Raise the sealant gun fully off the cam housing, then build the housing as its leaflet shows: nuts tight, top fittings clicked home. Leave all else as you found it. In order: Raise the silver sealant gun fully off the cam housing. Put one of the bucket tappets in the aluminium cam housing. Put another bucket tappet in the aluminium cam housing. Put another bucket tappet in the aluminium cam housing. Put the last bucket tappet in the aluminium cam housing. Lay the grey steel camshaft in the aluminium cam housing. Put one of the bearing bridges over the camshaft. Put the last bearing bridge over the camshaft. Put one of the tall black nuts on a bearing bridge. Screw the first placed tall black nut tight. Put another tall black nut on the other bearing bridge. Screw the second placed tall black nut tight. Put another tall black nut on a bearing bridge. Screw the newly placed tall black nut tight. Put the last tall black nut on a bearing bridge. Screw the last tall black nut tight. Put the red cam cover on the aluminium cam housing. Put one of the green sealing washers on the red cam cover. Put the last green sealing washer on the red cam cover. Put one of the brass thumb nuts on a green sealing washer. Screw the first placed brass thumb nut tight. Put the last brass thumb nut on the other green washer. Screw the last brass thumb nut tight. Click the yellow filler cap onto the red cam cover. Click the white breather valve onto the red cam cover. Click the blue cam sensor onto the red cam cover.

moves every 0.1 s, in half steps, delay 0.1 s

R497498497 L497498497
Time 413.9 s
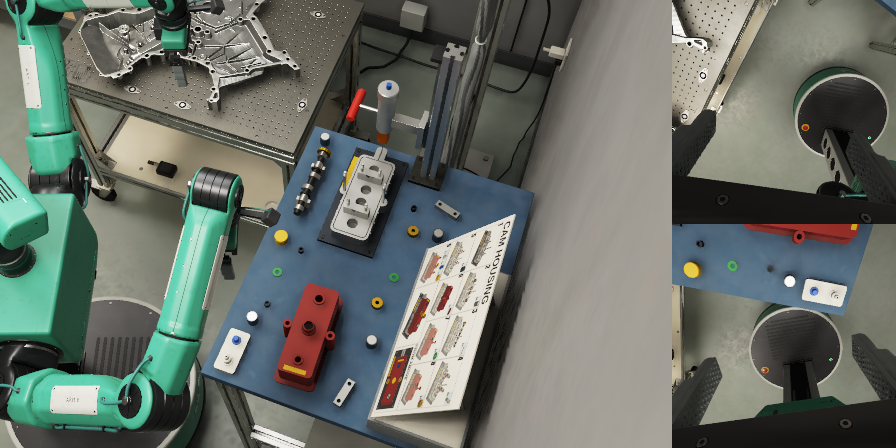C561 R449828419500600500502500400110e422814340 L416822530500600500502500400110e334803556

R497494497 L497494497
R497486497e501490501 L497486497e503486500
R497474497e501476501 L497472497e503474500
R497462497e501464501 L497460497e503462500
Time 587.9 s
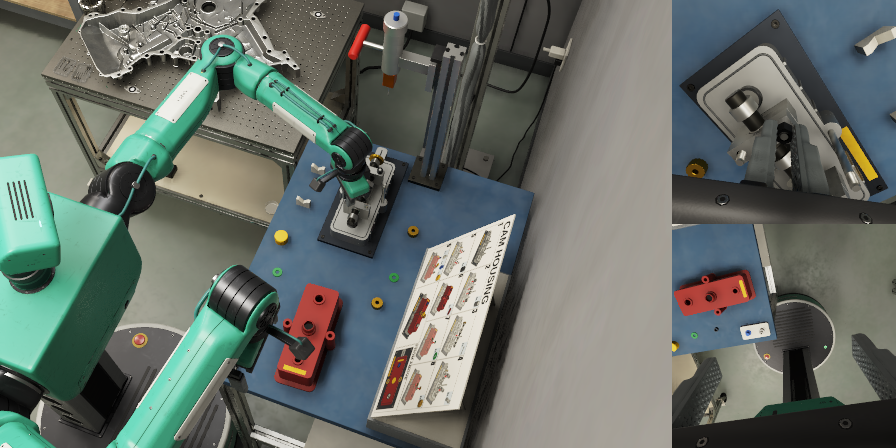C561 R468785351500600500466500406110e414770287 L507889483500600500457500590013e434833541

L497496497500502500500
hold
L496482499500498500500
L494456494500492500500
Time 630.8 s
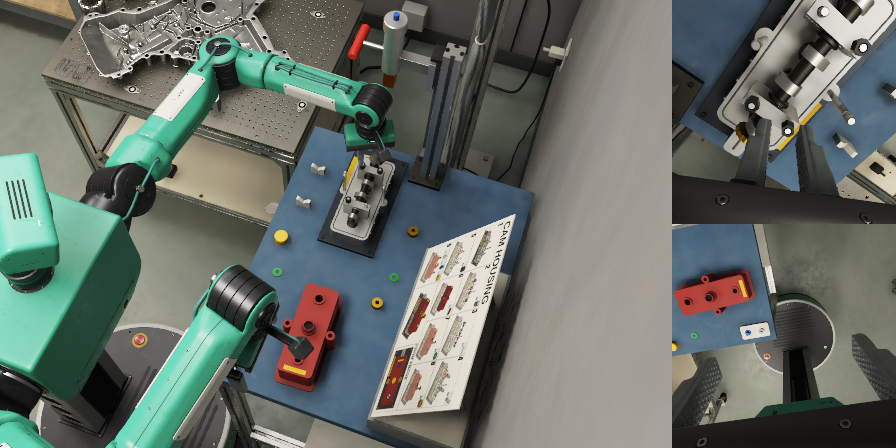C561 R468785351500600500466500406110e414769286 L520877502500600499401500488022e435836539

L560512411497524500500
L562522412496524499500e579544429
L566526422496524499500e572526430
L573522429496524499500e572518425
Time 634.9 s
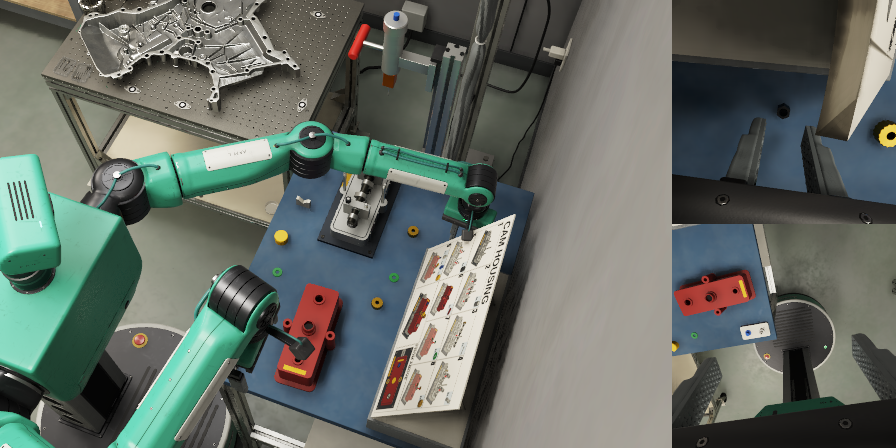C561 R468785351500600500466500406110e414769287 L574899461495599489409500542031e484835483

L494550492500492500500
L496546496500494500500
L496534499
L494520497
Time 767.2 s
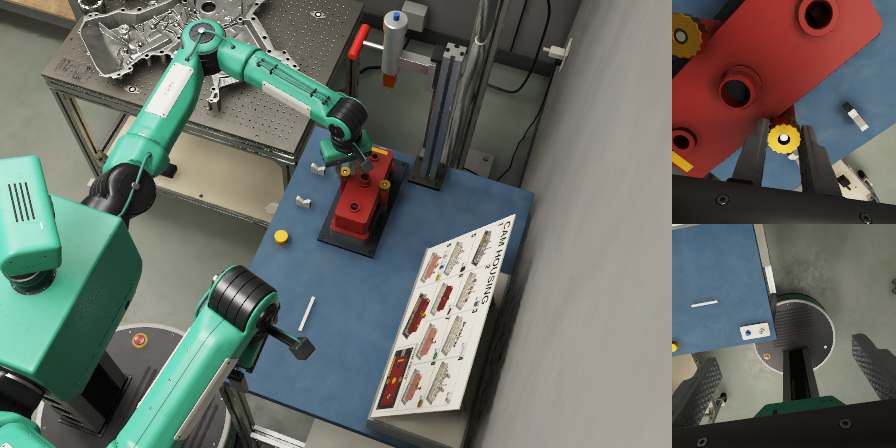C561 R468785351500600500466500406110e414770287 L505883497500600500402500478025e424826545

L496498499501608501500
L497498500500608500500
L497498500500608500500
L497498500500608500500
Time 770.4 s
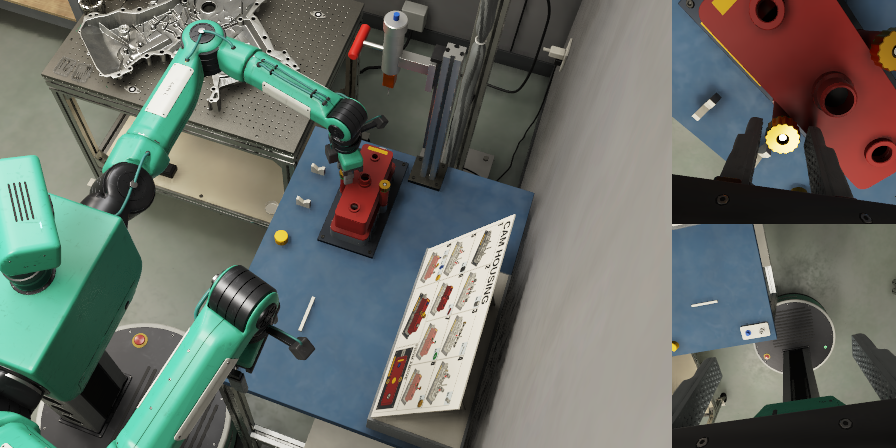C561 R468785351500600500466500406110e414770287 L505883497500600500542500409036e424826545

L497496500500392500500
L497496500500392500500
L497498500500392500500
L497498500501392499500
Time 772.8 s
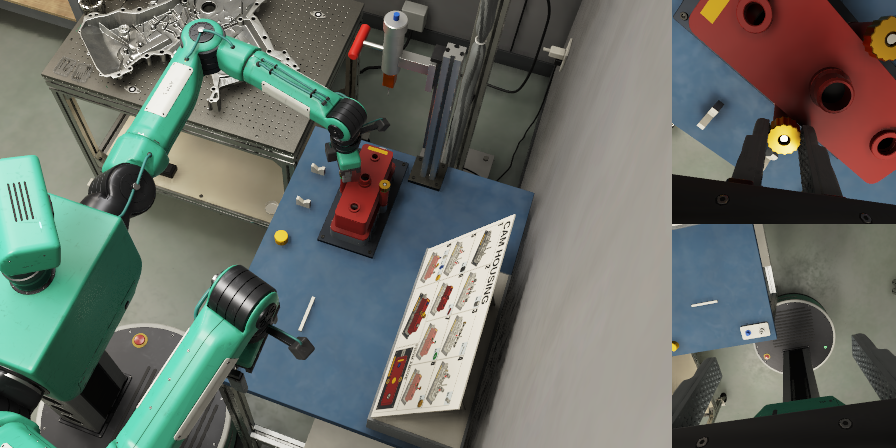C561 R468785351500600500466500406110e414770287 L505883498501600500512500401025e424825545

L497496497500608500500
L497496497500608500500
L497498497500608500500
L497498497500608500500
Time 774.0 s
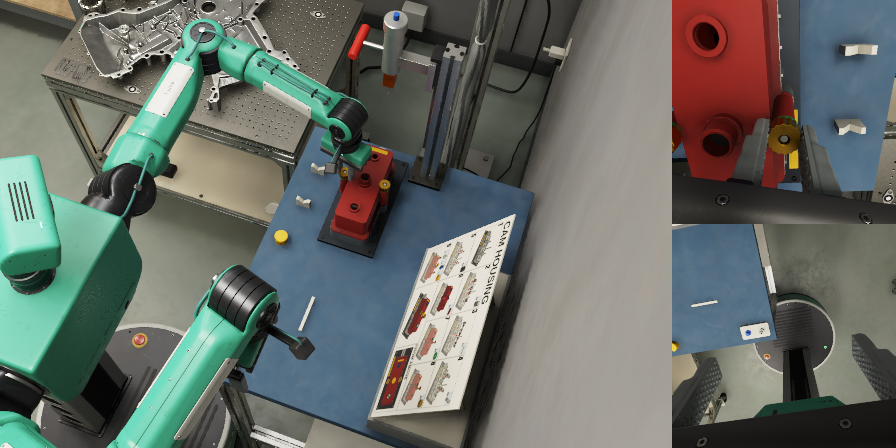C561 R468785351500600500466500406110e414770287 L505883498499600500421500561025e424825545

L497498497500608500500
L497498497500608500500
L497496497500608500500
L497496497500602500500
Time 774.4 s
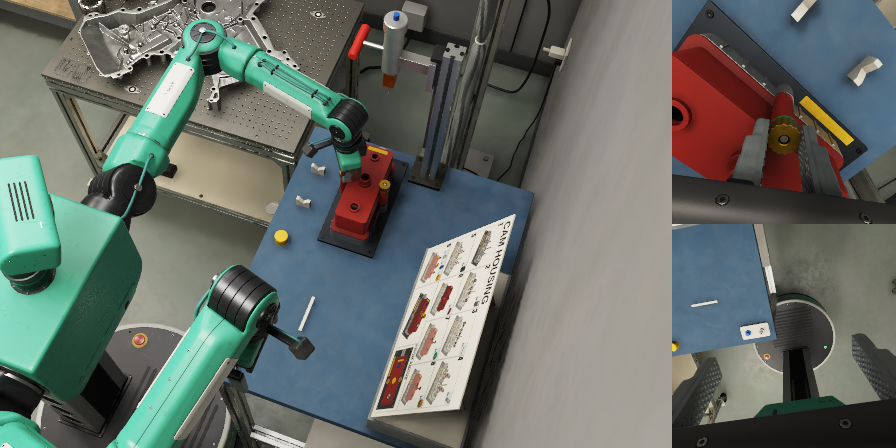C561 R468785351500600500466500406110e414770287 L505884498499600500487500599025e425825545

L496496499500566500500
L496496499500518500515
L496496499500460500511
L496496499501416499500
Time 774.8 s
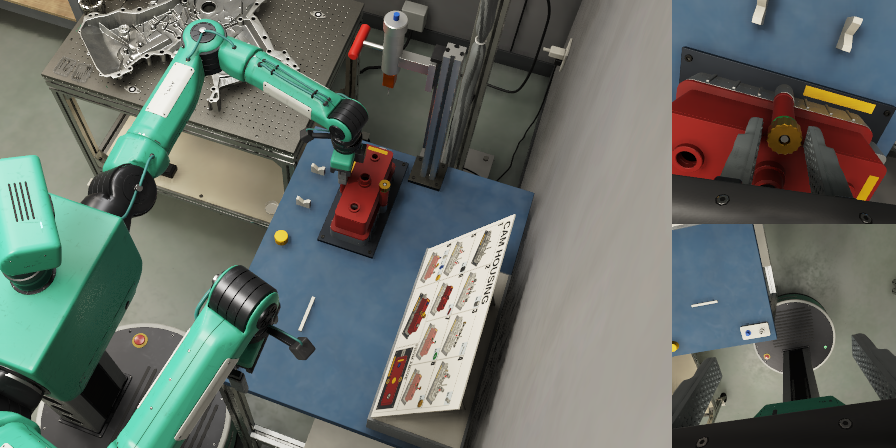C561 R468785351500600500466500406110e414770287 L505883497499600500521500598040e425825545

L499498499501396499500
L499498499500392500500
L499498499500392500500
L497496500500392500500
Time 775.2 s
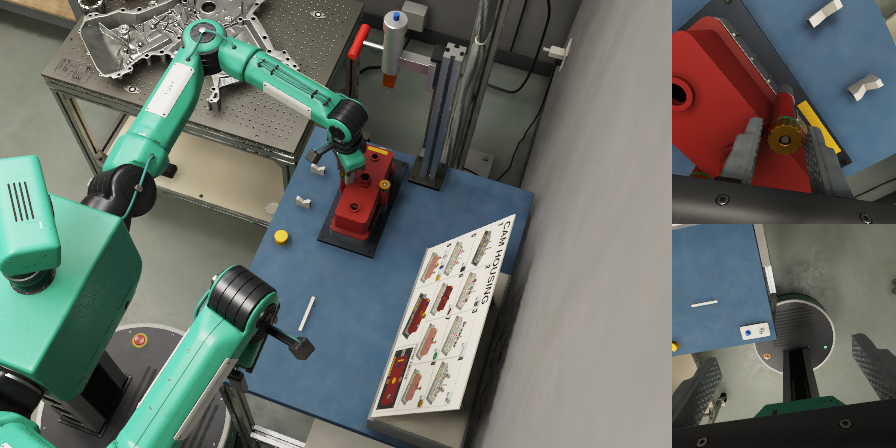C561 R468785351500600500466500406110e414770287 L505883497499600500450499586036e425825544

L496496499500390500500
L496498499500392500500
L499498499500392500500
L499498499500392500500e506510500
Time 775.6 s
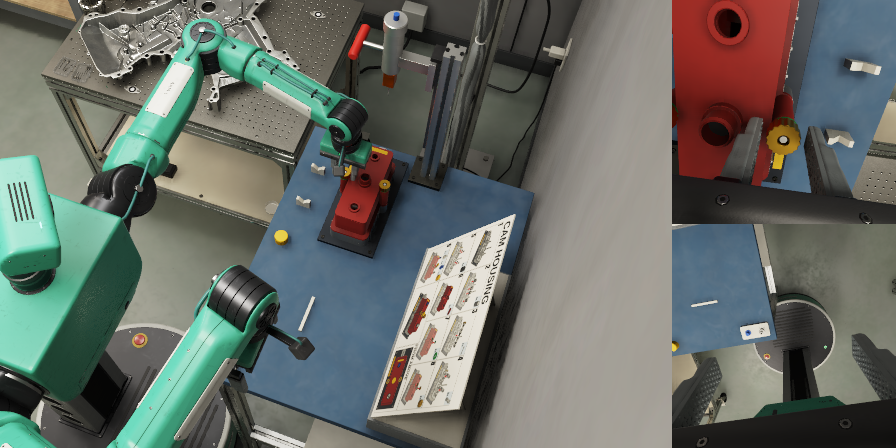C561 R468785351500600500466500406110e414770287 L505883497499600500403499526036e425825545

L499498499500392500500
L497498500500392500500
L497496500500392500500
L496496499500392500500
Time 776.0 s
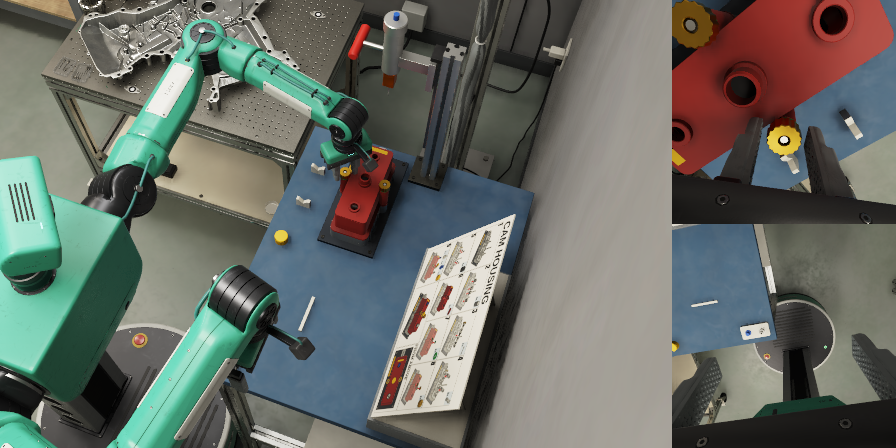C561 R468785351500600500466500406110e414771287 L505883498500600499414499449036e424825545

L496498499500392500500
L497498500500390500500
L497498500500392500500
L499498499500392500500
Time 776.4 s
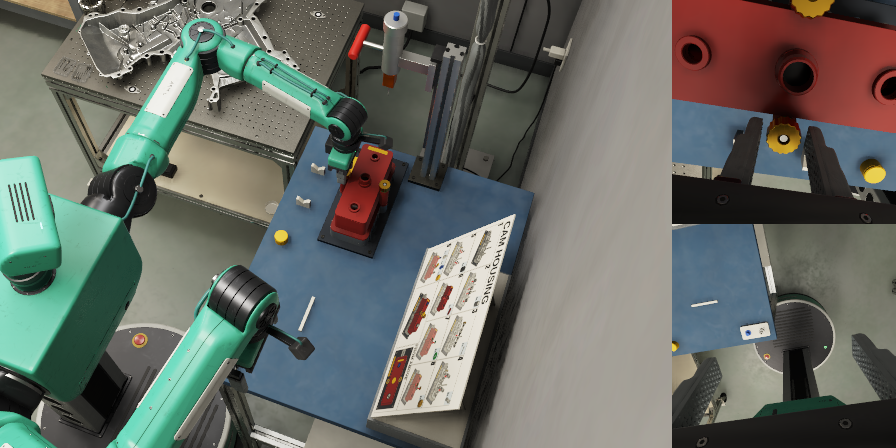C561 R468785351500600500466500406110e414771287 L505883498500600499475499403036e424825545

L499496499500392500500
L497496497500392500500
L496496499500392500500
L497498500500392500500
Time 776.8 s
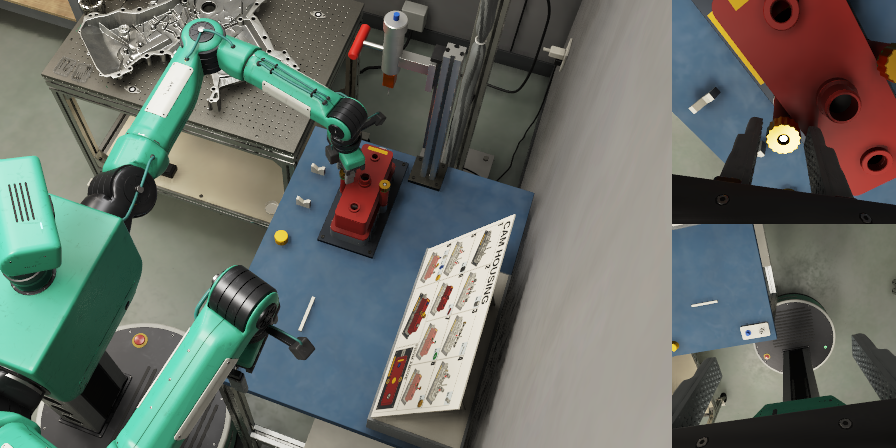C561 R468785351500600500466500406110e414771287 L505883497500600500551499414036e424825545

L497498500500392500500
L497498500500398500500
L499498499500434500500
L499498499500476500500
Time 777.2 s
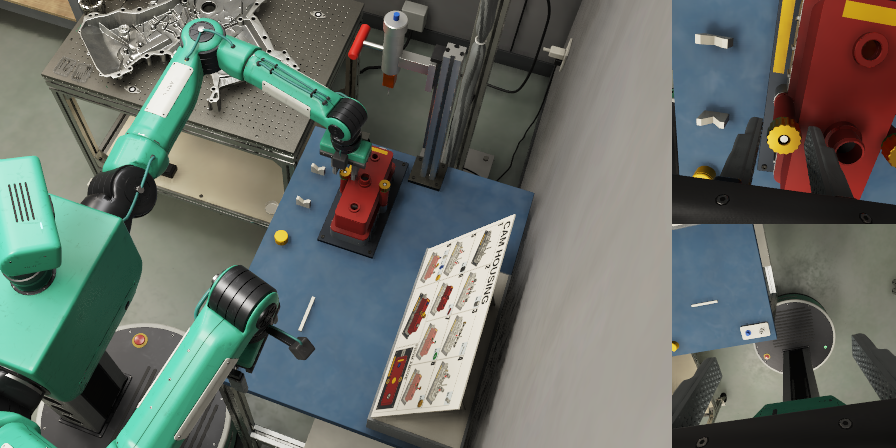C561 R468785351500600500466500406110e414771287 L505883498500600500595500470036e424824545

hold
hold
L496496499500546500464
L496496499500592500500
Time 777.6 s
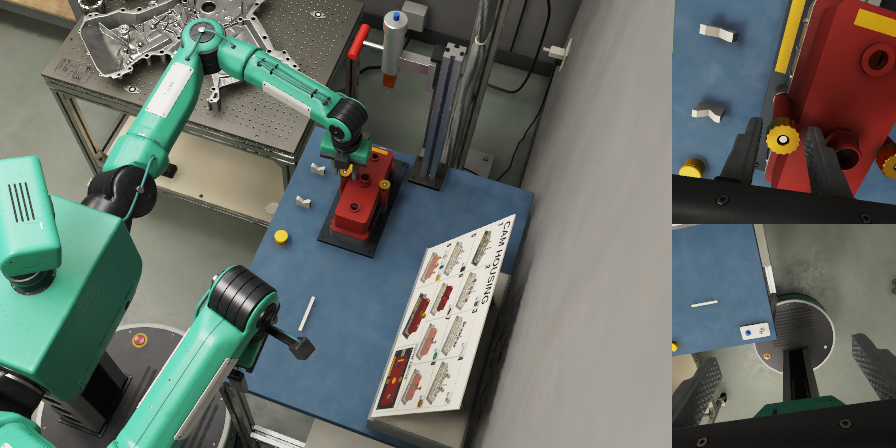C561 R468785351500600500466500406110e414771287 L505883498500600500596500471035e424825545

L499496499500612500500
L499496499500614500500
L499496499499614499500
L497496497499614499500
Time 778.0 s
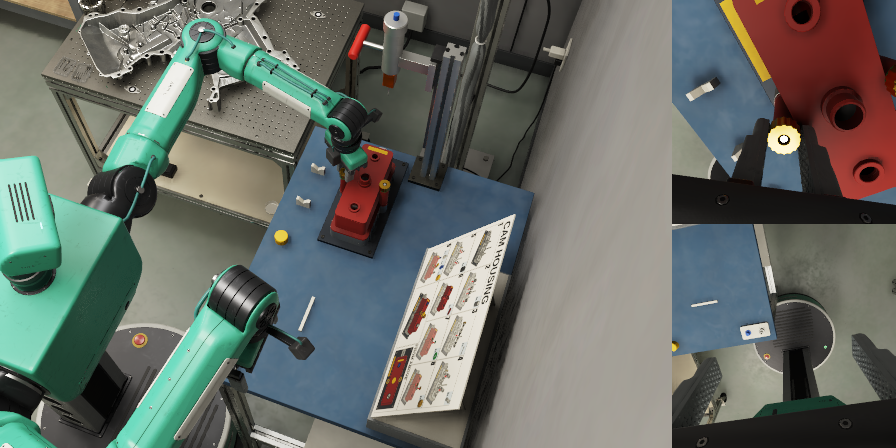C561 R468785351500600500466500406110e414771287 L505883498500600500546500411025e424825545

L497496497500612500500
L496496499500612500500
L496496499499614499500
L496496499500614500500
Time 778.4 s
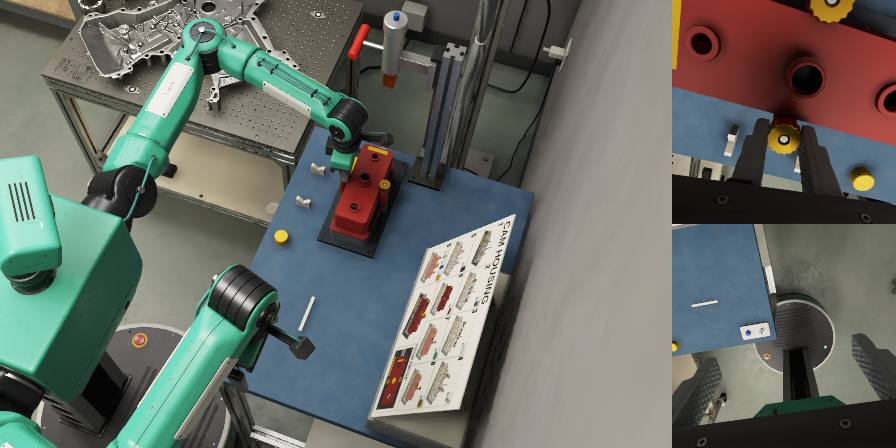C561 R468785351500600500466500406110e414771287 L505883498500600500467500406025e424825545

L496496499500614500500
L496496499500614500500
L496496499500616500500
L496496499500614500500
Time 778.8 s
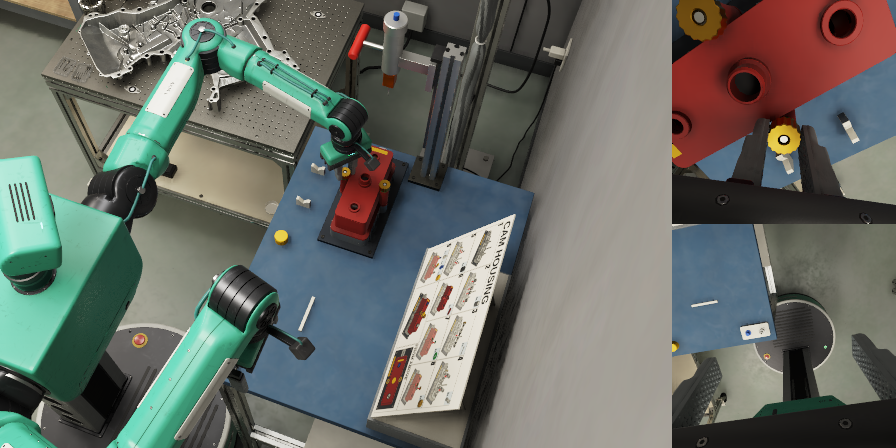C561 R468785351500600500466500406110e414771287 L505883497500600500408500461025e424824545

L496496499500614500500
L497496500500610500500
L497496500500590500500
L497496500500570500500
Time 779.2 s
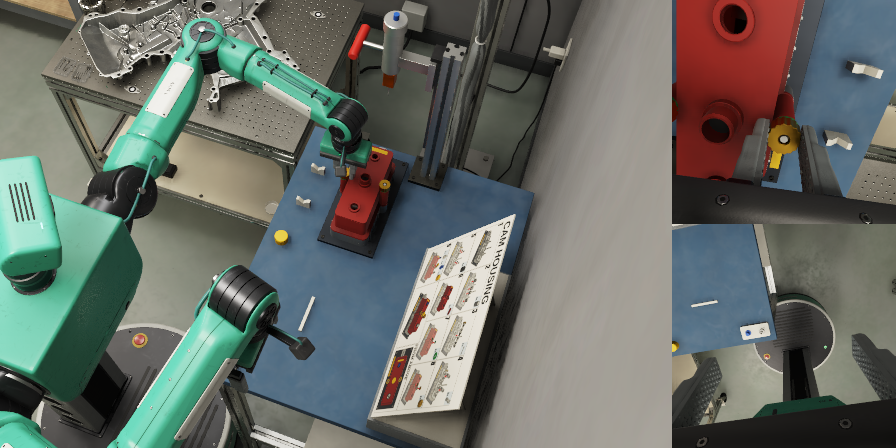C561 R468785351500600500466500406110e414771287 L505883497500600500408500538025e424824545

L497496500500560500500
L496496499500558500500
L496496499500558500500
L497496500500558500500
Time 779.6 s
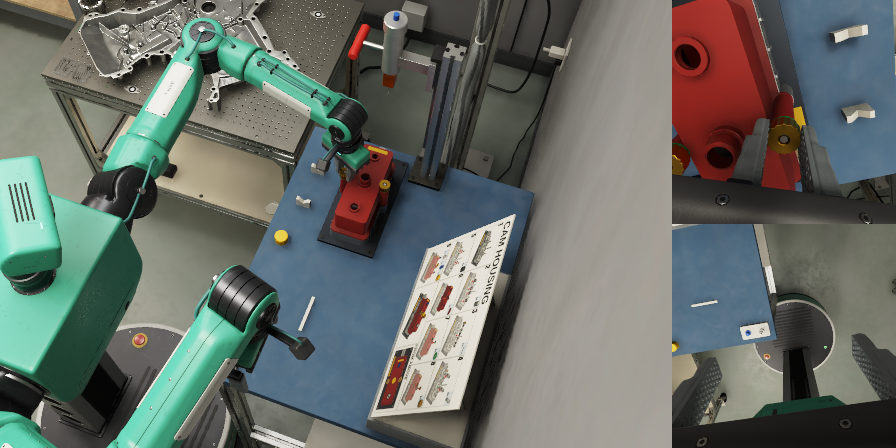C561 R468785351500600500466500406110e414771287 L505883498500600500433500574025e424824545

L497496500500558500500
L497496500500556500500
L497496500500538500500
hold
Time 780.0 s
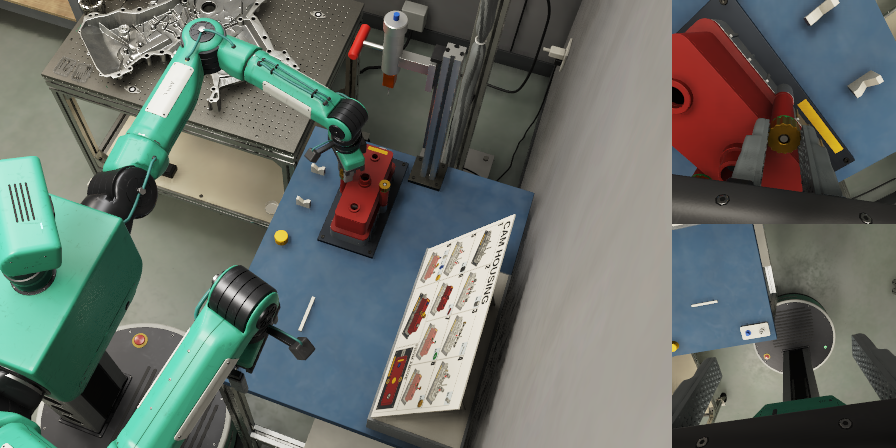C561 R468785351500600500466500406110e414771287 L505883498500600500464500593025e424824545

hold
hold
L496496499500504500514
L496496499500504500510
hold
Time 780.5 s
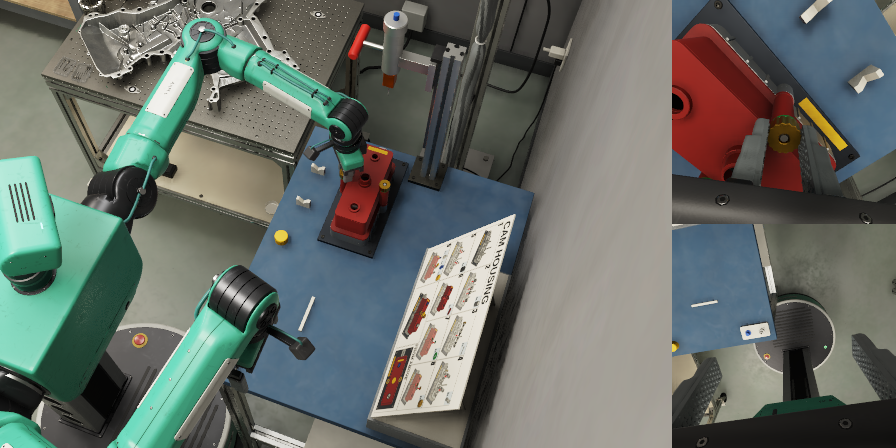C561 R468785351500600500466500406110e414771287 L505883498500600500467500594032e424824545

hold
L493486496500498500500
L487462490500492500500
L466458475501480499500
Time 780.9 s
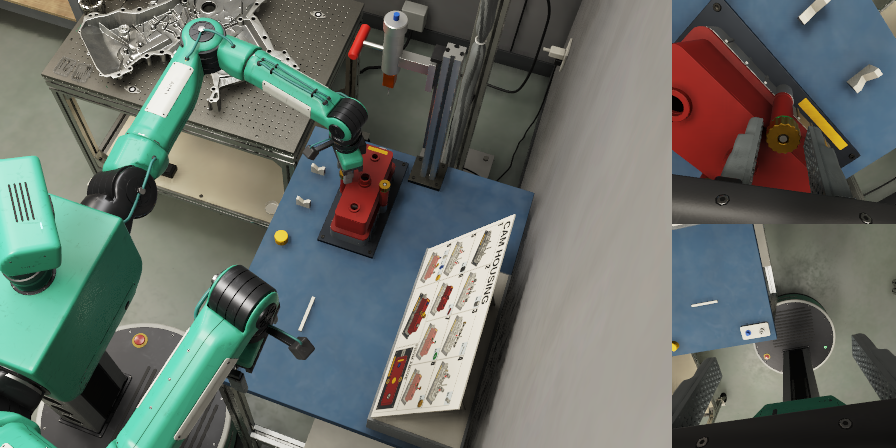C561 R468785351500600500466500406110e414771287 L504883497499600500468500595035e424824545

L438478452501462499500e484486504
L419504437500448500518
L413522431500444500500
L415534433499446501500
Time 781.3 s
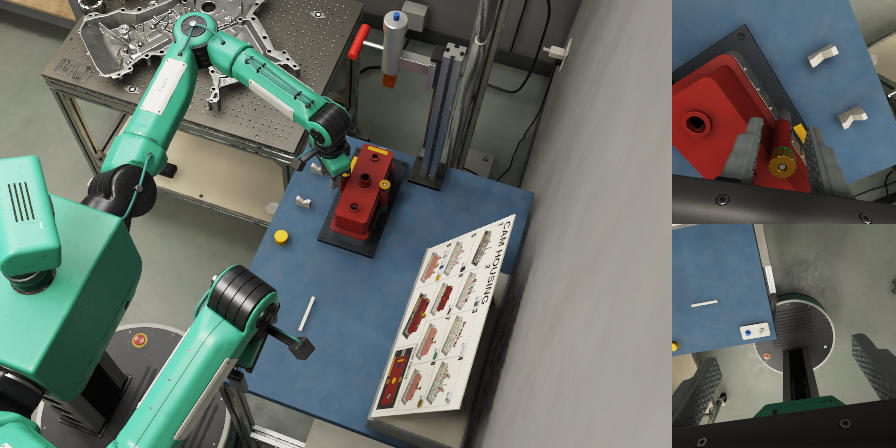C561 R468785351500600500466500406110e414770287 L494878489500600501446500584037e420820546

L416536434499446501500
L416540437499446501500
L422542442500450500500
L435546452500460500500
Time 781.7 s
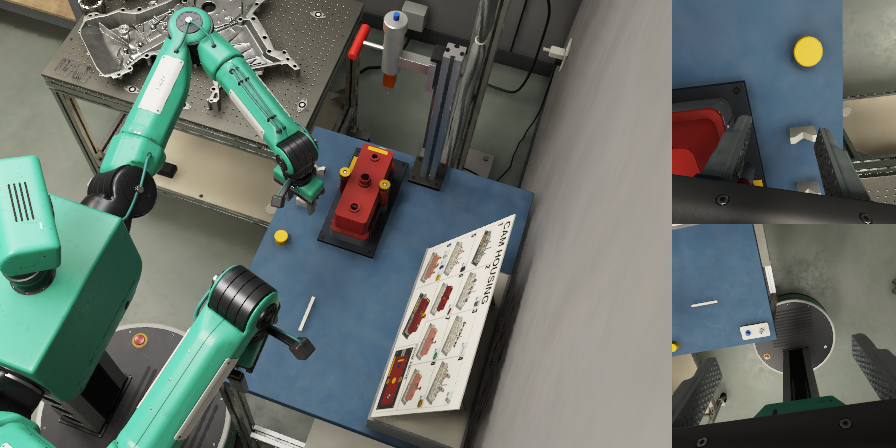C561 R468785351500600500466500406110e414771287 L477886475500600500418500557053e418817546

L455548466499472501500
L473544482499482501500
L487534493
L494520497
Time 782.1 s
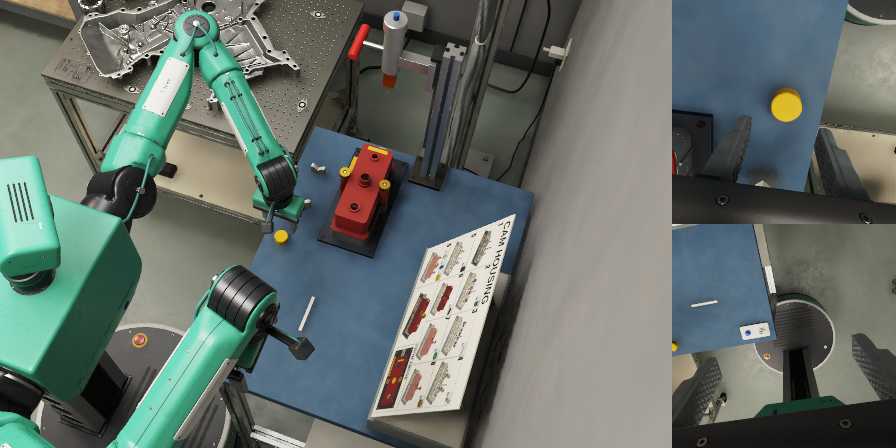C561 R468785351500600500466500406110e414771287 L467896468500600500407499537053e420820546

hold
L499500499
hold
hold
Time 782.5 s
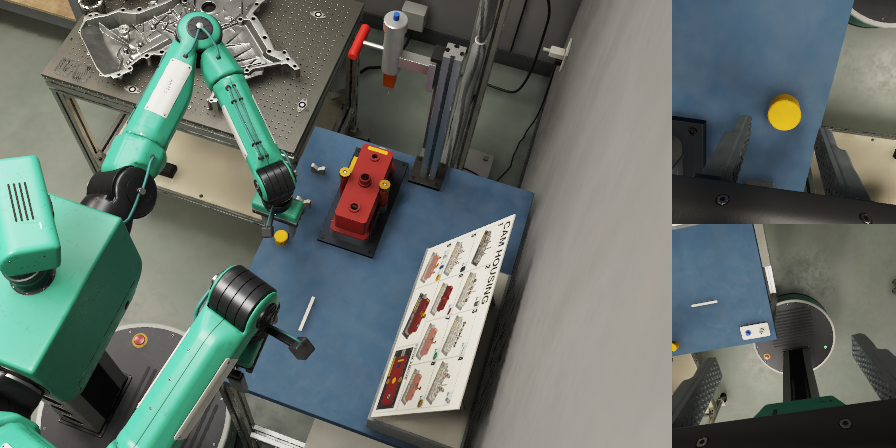C561 R468785351500600500466500406110e414770287 L466899468499600500407499536053e421820545

L497498500
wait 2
Le501516499
hold
Le499522504
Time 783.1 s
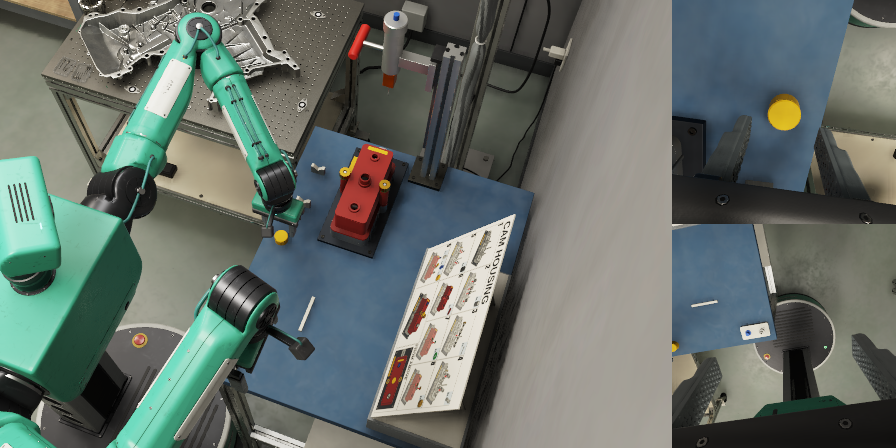C561 R468785351500600500466500406110e414771287 L466899468499600500407499536053e421821546

hold
hold
Le503516500
hold
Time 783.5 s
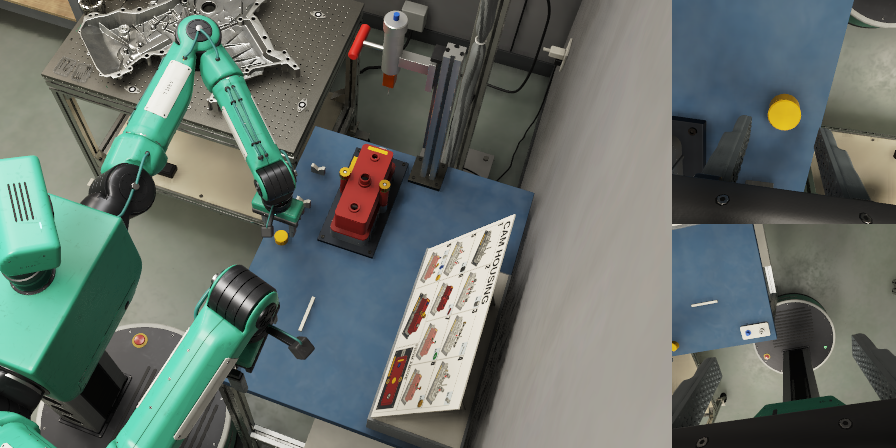C561 R468785351500600500466500406110e414771287 L466899468499600500407499536053e420824546

Le501516501
hold
Le503516500
hold
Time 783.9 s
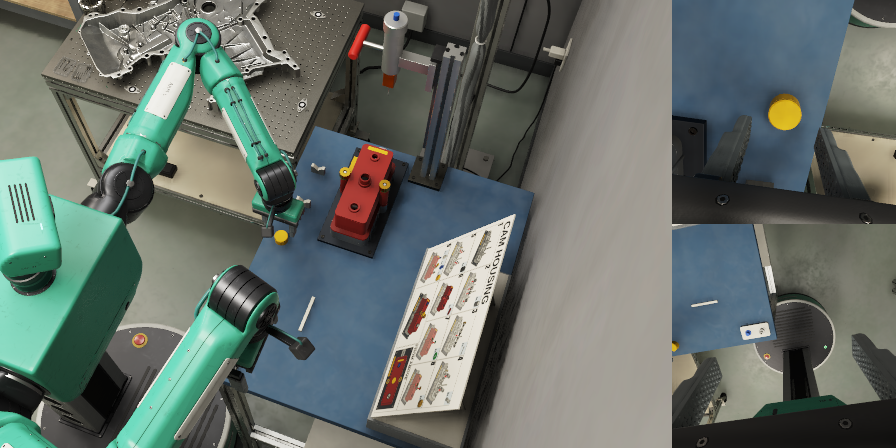C561 R468785351500600500466500406110e414771288 L466899468499600500407499536053e420826546

Le503516500
hold
hold
hold
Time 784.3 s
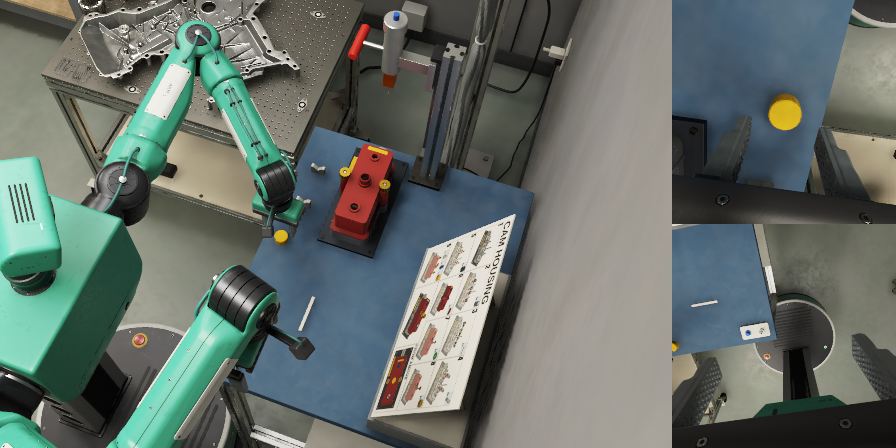C561 R468785351500600500466500406110e414771288 L467899468499600500407499536053e419828546

hold
L497518497500498500500
L496538499501496499500
L497546500
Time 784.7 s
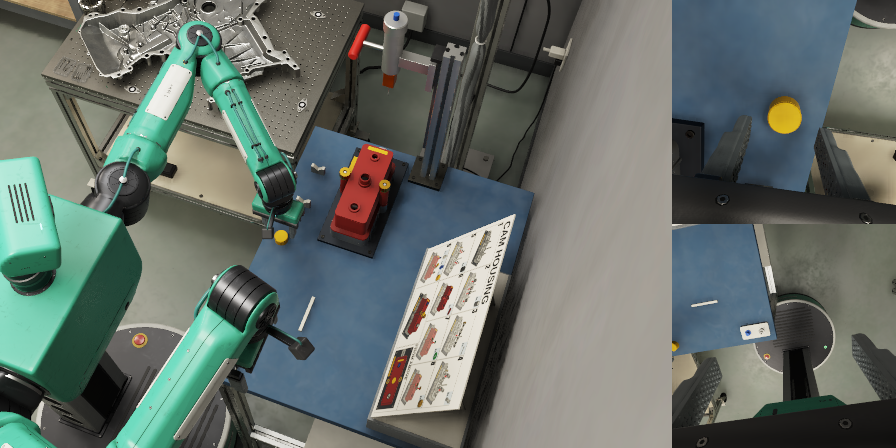C561 R468785351500600500466500406110e414771288 L466902468499600500406499535053e420828546

L499540499499498499500
L499532499
L499520499
L499510499
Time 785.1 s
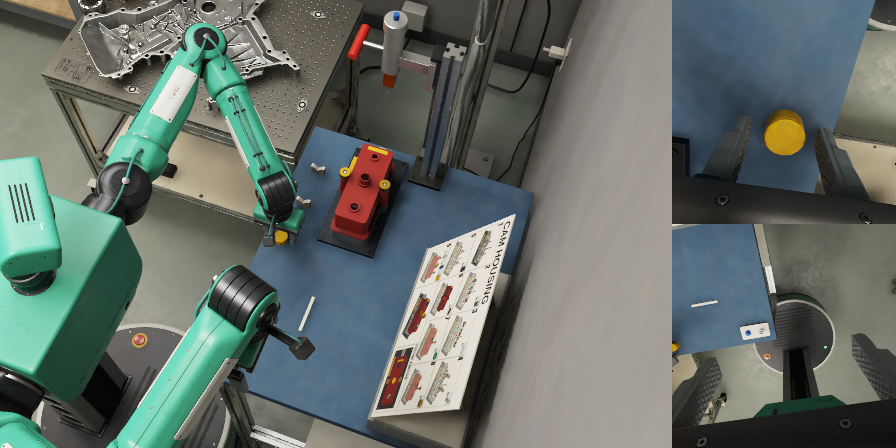C561 R468785351500600500466500406110e414771288 L466910468500600500406500534053e422829546

hold
hold
L497496500500500500460
L497496500500500500460
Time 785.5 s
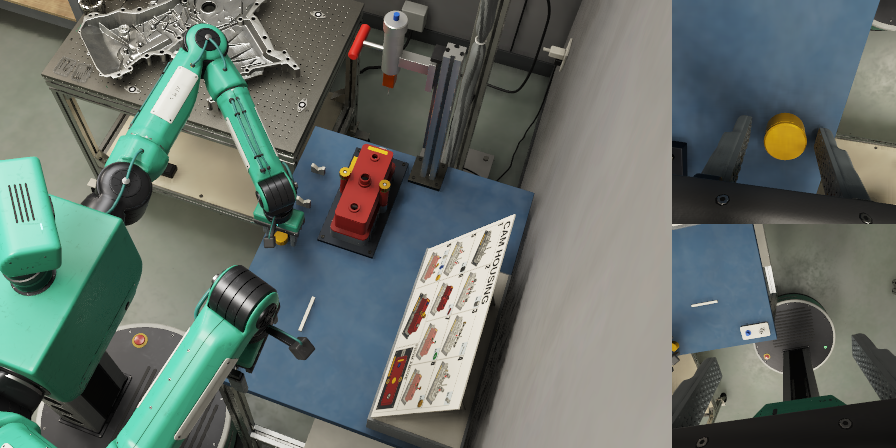C561 R468785351500600500466500406110e414771288 L467911468500600500406500534051e422829545

L499498499501500499460
hold
hold
hold
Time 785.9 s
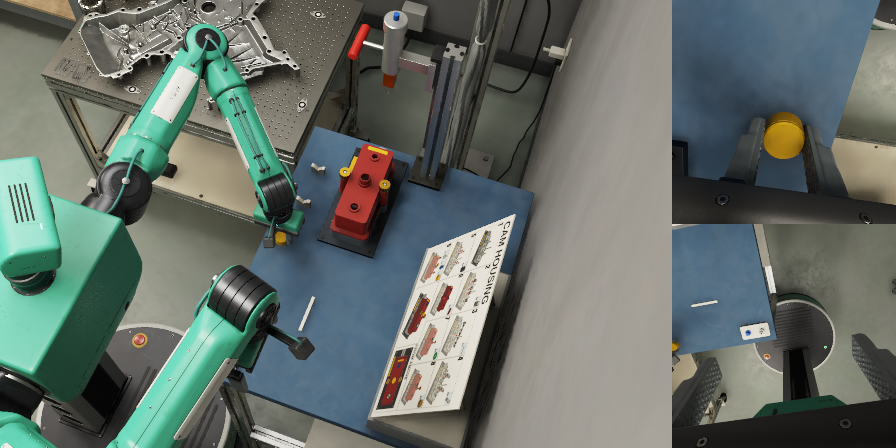C561 R468785351500600500466500406110e414771288 L467911468500600500406500534032e423829545

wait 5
L497500500
hold
hold
L504472504500494500500
L513444510500486500500
L531424520500468500500
L552420529500448500500
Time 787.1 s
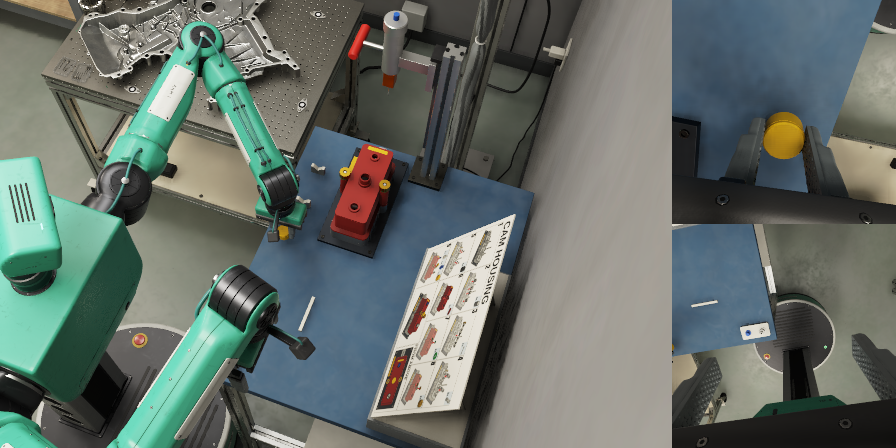C561 R468785351500600500466500406110e414771288 L469904469500600500404500527032e421829546

L572424535500434500500
L582436536500428500500
L584440538500424500500
L584438541500422500500
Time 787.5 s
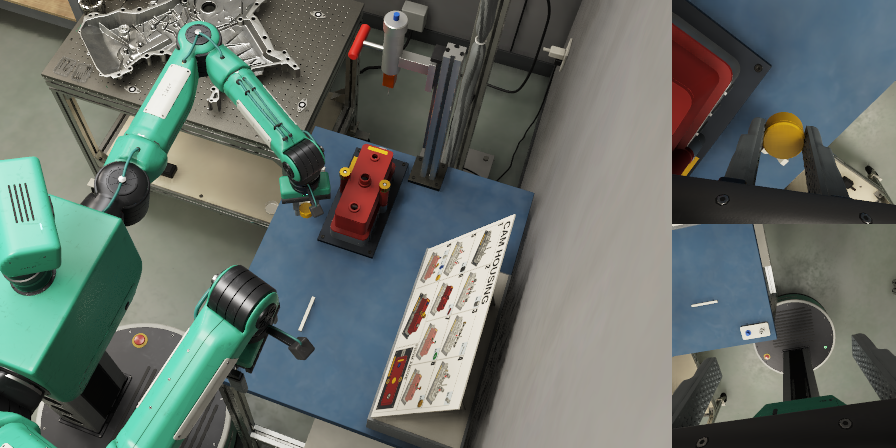C561 R468785351500600500466500406110e414771288 L484889477500600500402500479032e421828546

L579440542500426500500
L578444543501430499500
L574446539501434499500
L564452532501440499500e540500483
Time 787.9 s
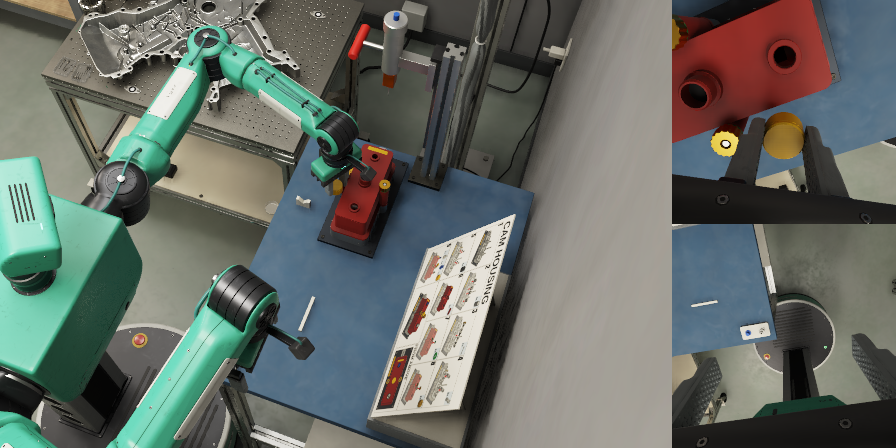C561 R468785351500600500466500406110e414771287 L502877486500600499427499432032e427829544

L554464528501448499500e535498484
Re503500503 L547476524501454499500e531496486
L540494520500462500500
L530506513500472500500
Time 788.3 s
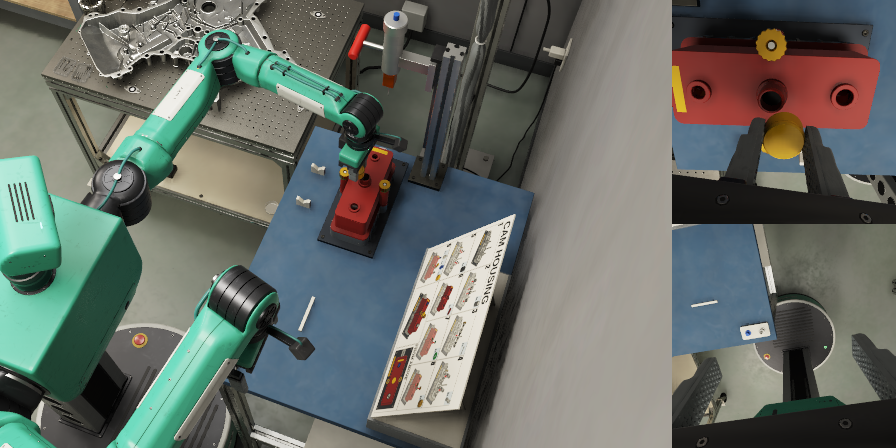C561 R468785351500600500466500406110e414770287 L513871492500600500456500410032e434829541

L514518508501484499500
L503518503501494499500
L497512500
L499506499
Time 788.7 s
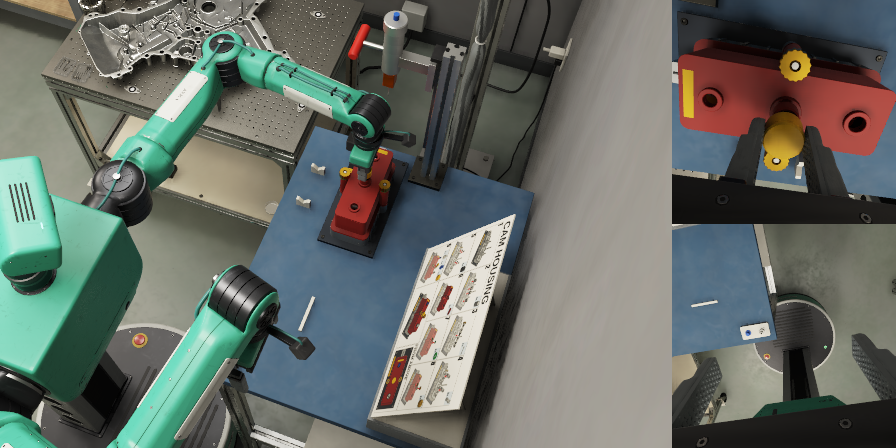C561 R468785351500600500466500406110e414771287 L517875494500600500466500406032e436829540

L499500499
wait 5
L496496499
hold
hold
